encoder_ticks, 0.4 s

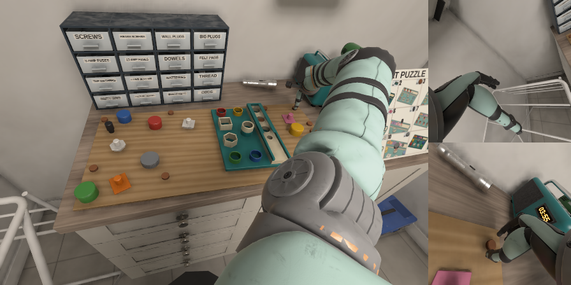R joints 42 106 -99 53 -56 26 -161, 228 -859 33, 0 0 -100, 28 -96 0, 22, tips 13 15 105, 13 63 105, 5 37 62. L joints 115 76 -69 105 125 -108 91, 480 202 369, 0 0 -100, -100 0 0, 81, tips 13 10 103, 18 -89 104, 3 -90 105. Torso joints 272. Base. Head -52 42. Camera 93 -67 491, 39 -58 -71, -78 -62 7
2530,3251,918,2655,1414,2348,219,22,13,15,105,13,63,105,5,37,62,3355,2909,1268,3242,3472,824,3082,81,13,10,103,18,-89,104,3,-90,105,272,0,0,2048,1462,2529

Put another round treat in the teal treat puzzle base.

2523,3243,915,2654,1419,2337,226,20,13,18,105,13,62,105,5,37,62,3356,2908,1268,3242,3472,823,3083,81,13,10,103,18,-89,104,3,-90,105,272,0,0,2048,1463,2528
